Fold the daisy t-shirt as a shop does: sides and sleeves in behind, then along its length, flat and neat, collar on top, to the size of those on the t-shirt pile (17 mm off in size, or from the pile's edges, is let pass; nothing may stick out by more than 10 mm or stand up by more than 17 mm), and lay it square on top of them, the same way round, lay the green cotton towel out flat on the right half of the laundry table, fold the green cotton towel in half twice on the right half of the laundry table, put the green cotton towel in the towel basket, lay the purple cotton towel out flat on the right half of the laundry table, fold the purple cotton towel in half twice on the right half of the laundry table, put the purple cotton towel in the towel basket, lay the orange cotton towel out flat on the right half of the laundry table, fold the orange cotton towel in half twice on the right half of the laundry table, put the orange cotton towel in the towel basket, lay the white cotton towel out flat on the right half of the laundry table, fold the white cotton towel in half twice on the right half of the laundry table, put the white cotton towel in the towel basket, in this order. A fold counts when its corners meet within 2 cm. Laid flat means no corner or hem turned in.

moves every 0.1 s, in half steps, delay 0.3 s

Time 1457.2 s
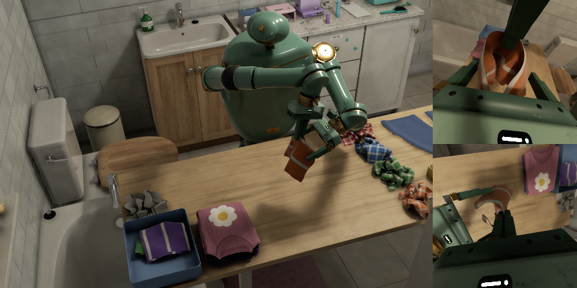C537 R550730550478596483408474472002e500692594 L553743553412539474472499596106e617764623

L507498494
L505498495500498500496
L503498497
L502498499499500498496
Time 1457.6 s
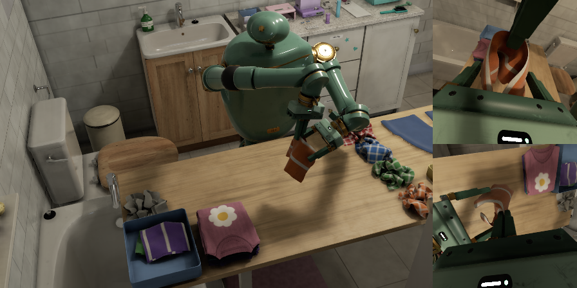C537 R550730550478596483408474472002e500692594 L554743551412539475472499596098e617763623

hold
L500498500500500500496
hold
L498498501498500501496
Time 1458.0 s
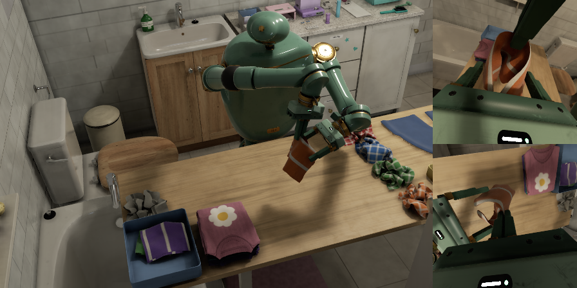C537 R550730550478596483408474472002e500692594 L555743550412539474471499596090e618763623

hold
L501500502500500500496
hold
hold
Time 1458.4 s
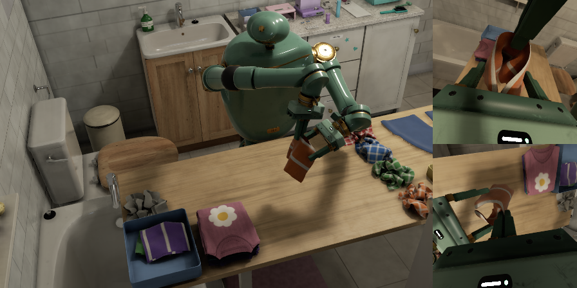C537 R550730550478596483408474472002e500692594 L555743550412539474471499596082e617762623

hold
hold
hold
hold
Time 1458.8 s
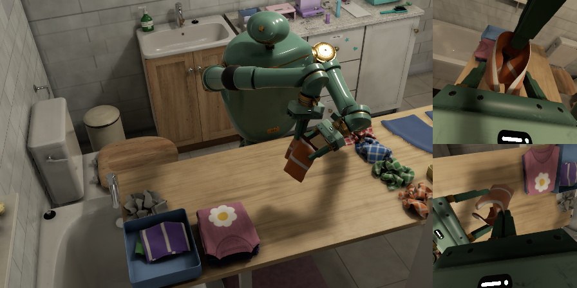C537 R550730550478596483408474472002e500692594 L556743550412539474471499596078e618763623

hold
hold
hold
hold
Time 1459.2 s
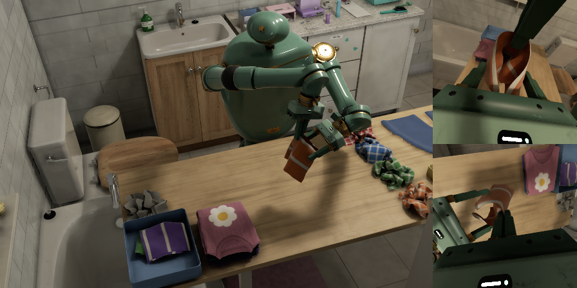C537 R550730550478596483408474472002e500692594 L556743550412539474471499596078e618763623

hold
hold
hold
hold
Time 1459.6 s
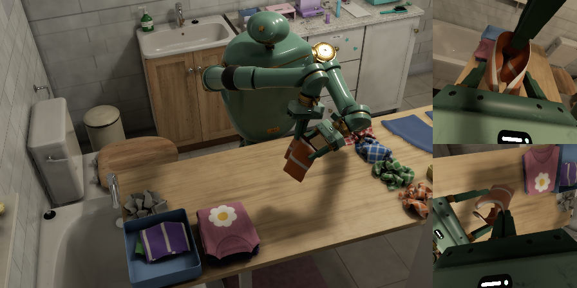C537 R550730550478596483408474472002e500692594 L556743550412539474471499596078e618763623

hold
hold
L499498502500500500496
hold
R500498500497500497500 L501498504500500500496
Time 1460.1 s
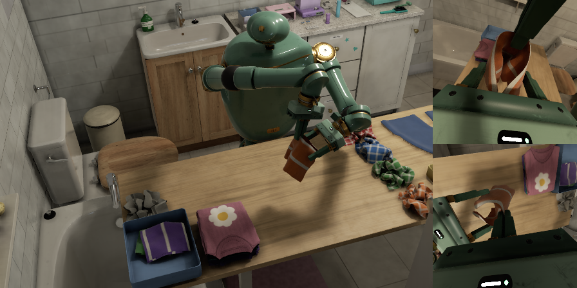C537 R550730550478596483408474472002e500692594 L556743550412539474471499596078e618763623

R500498500496500495500 L502500506
R499498502498500492500 L500500506500500500496
R499500502498498492500 L500500508
R498500501498498492500 L500498508500500500496
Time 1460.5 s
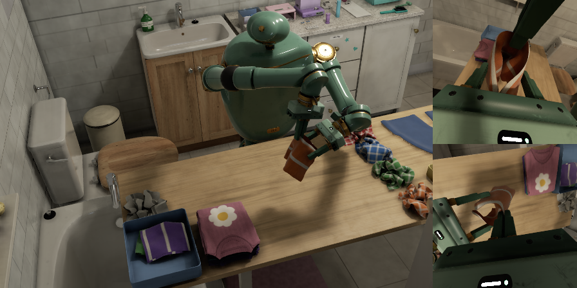C537 R550729550479596482407475472002e500692594 L556743550412539474471499596070e618763623

R501498502498500492500 L500498508
R498498501498500492500 L500500508500500500496
R499498502498498494500 L500500508
R501498502498498494500 L500500508500500500496
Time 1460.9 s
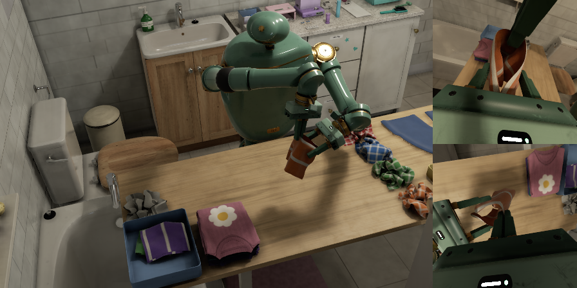C537 R550730550485597480406480472002e496692592 L556743552412539474471499596062e618764623

R501498502498500494500 L502498508
R501500502499500496500 L502498506500500500496
hold
hold
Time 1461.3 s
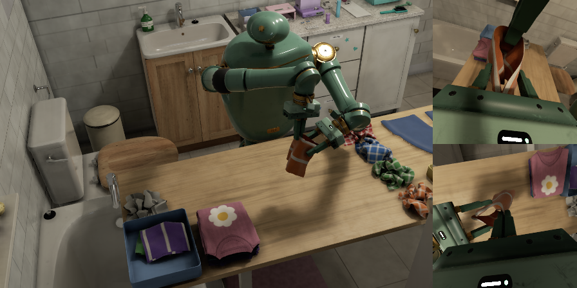C537 R550730550490597479406484471002e492692591 L556743553412539474471499596054e619765624

hold
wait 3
R499498502499500498500 L501498502500500500496
R499498502499498496500 L501498504499500498500
L502498508501500498496
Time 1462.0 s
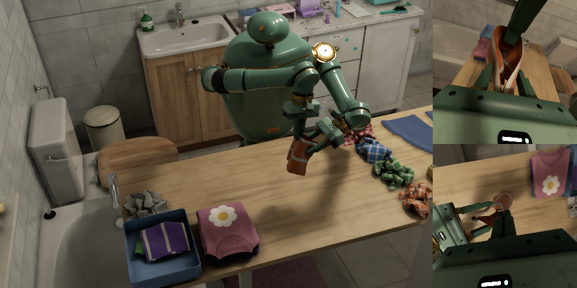C537 R550730550491597478405485471002e491693591 L556743554412539474471499596050e620765624

R501500502501498496500 L505498509501500498500
R501500502501496496500 L507500509501500496496
R501498502501496496500 L504500507
R501498502501498496500 L502498508501502498496
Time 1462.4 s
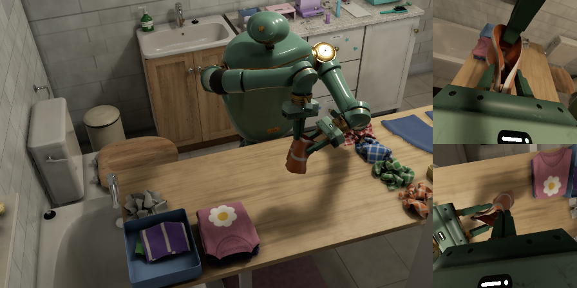C537 R550730550493597478405486470002e490693591 L557743554412540474471499596042e620765625

R501498502500498494500 L505498509501502498500
L504498507501500496500
R499498502499498498500 L502500506
hold
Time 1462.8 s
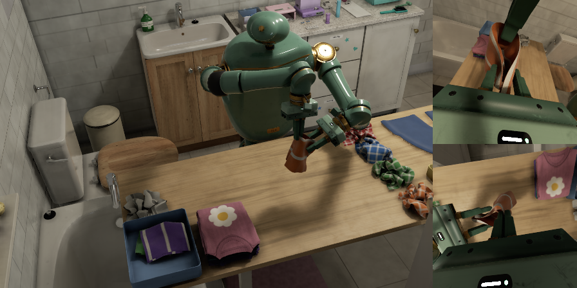C537 R550730550497598479406490468002e488694590 L558743556413543475472499596034e622764625

R498498501
hold
hold
hold
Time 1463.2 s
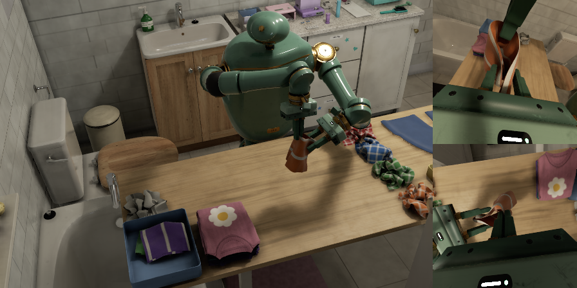C537 R550730551499598478406491467002e487694590 L558743557414544475471499596034e623764625

hold
L501498502500500500508
R501498502500496500500
R499498502500494500500 L499498502
R499498502500492500500
R500500500500492500500
R500500500500490500500 L498500501
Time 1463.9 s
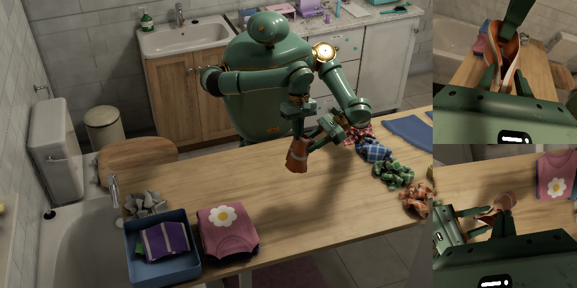C537 R550729550499598478406491466002e487694590 L558743557414544475471499596042e623764625

R500500500499490498500 L499500498
R501500502499490498500
R501500502500490500500
R501498502500490500500
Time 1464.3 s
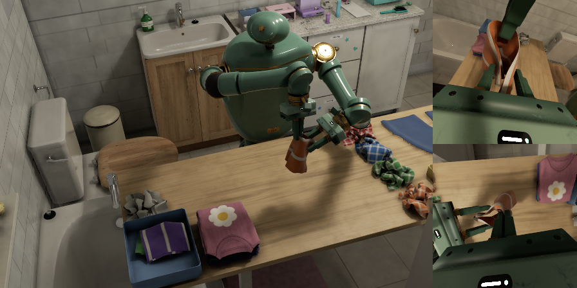C537 R550730550500598478409491460002e486695589 L558743557414544475471499596042e623764625

R500498500500490500500
R498500501500490500500
R498500501500490500500
R501498502500490500500 L498500501
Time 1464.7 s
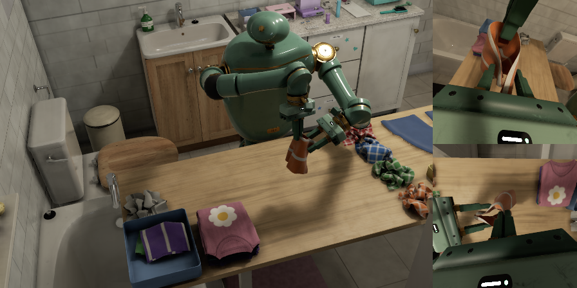C537 R550730550502598478412492454002e485696589 L558743556414544475471499596042e623763625

R501498502500490500500
R500498500500492500500
R498498501500494500500
hold
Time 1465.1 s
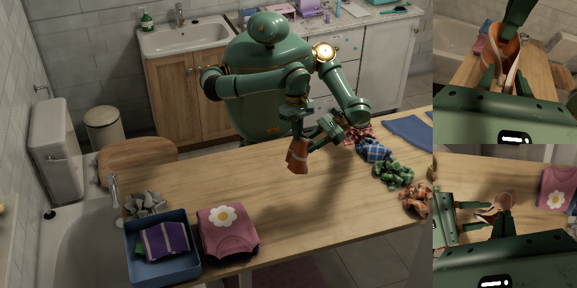C537 R550730550504598479415492447002e484697588 L558743556414544475471499596042e623763625

hold
R501500502
hold
hold
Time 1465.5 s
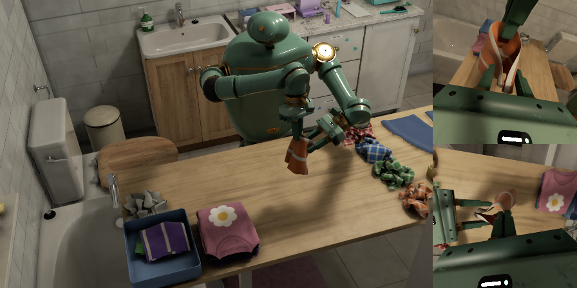C537 R550730550505598479418492444002e484698588 L558744556414544475471499596042e622763625

hold
hold
hold
hold
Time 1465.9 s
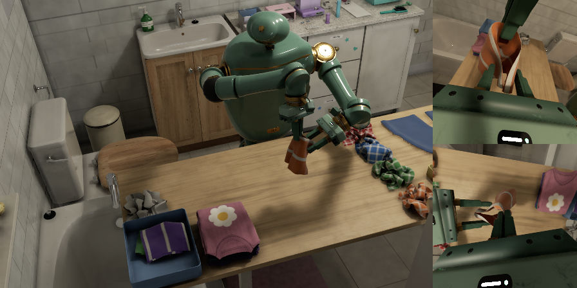C537 R550730550505598479418492444002e484698588 L558744556414544475471499596042e622764625

L499498502500500500496
L501498502
L503498503500500500496
hold
L501498502500500500496
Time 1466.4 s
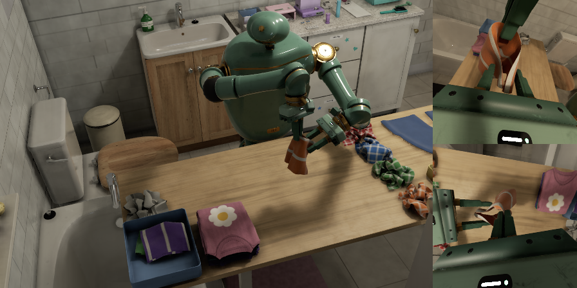C537 R550730550505598479418492444002e484698588 L558743556414544475471499596038e622763625

hold
L499498502498500501496
hold
L501500502500500500496
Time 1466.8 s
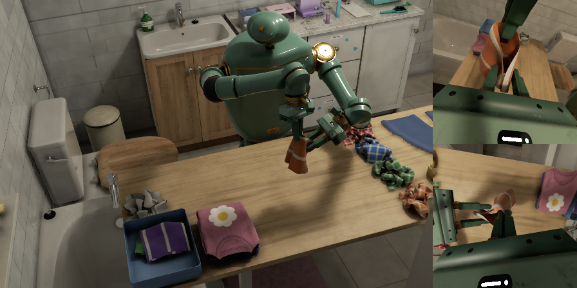C537 R550730550505598479418492444002e484698588 L558743556414544475471499596030e623763625

hold
L500500500500500500497
hold
L499498502
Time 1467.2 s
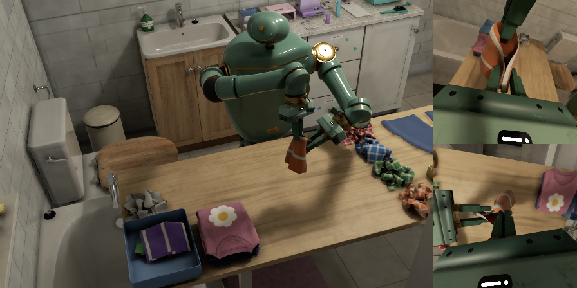C537 R550730550505598479418492444002e484698588 L558743557414544474471499596022e623764625

hold
hold
hold
L500498500500500500504
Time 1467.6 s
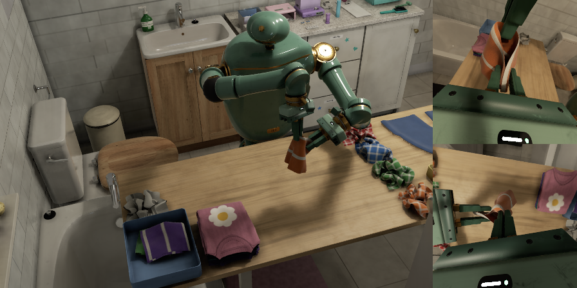C537 R550730550505598479418492444002e484698588 L558743557414544475471499596019e623764625

L500498500500500500496
L501498502500500500496
L501500502500500500496
L501500502500500500496
L499498502500500500497
